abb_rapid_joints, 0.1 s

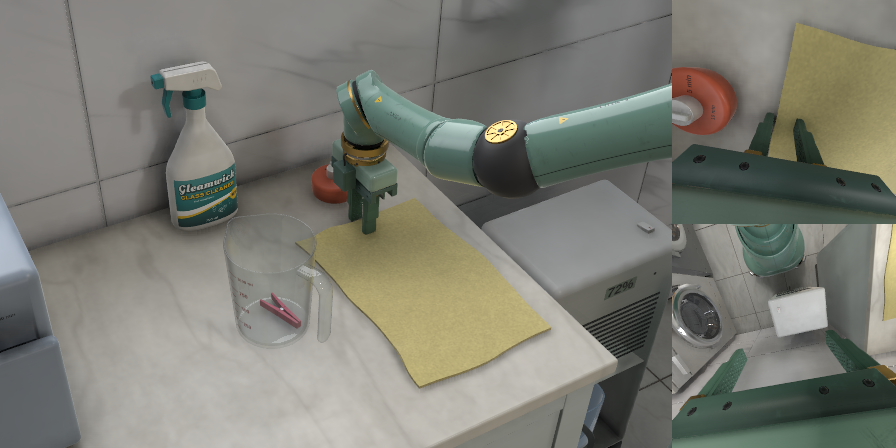R joints 126 12 -98 103 -93 100 -124, 376 6 1136, 0 0 -100, 0 100 0, 110. L joints 55 51 -53 57 96 -94 119, 510 503 815, -1 0 -100, -100 -4 1, 29. Torso joints 340. Camera -478 1116 1750, 67 -39 -63, -49 -87 1
T_ROB_R: MoveAbsJ [125.6,12.2,-97.7,103.0,-93.3,99.9,-123.6], vmax, fine, tool0;
T_ROB_R: g_MoveTo 110.0;
T_ROB_L: MoveAbsJ [54.9,51.5,-52.7,56.6,96.4,-94.5,119.5], vmax, fine, tool0;
T_ROB_L: g_MoveTo 28.8;
Set_torso [339.6];

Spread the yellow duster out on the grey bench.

T_ROB_R: MoveAbsJ [125.6,12.0,-97.8,102.6,-93.3,100.0,-123.9], vmax, fine, tool0;
T_ROB_L: MoveAbsJ [54.6,51.2,-52.6,56.1,95.8,-93.3,118.7], vmax, fine, tool0;
T_ROB_L: g_MoveTo 21.7;
